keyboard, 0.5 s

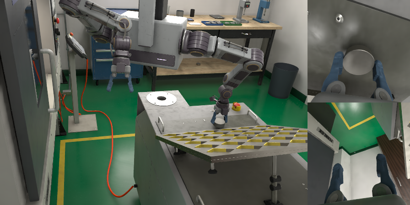R -100 495 1012, 2 88 -47, 100 2 7, 72. L 415 822 1354, 0 100 0, 97 0 24, 63. Base. Camera 1738, 3 47 88, 100 -6 0

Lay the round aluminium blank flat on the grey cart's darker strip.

L> f10 x9
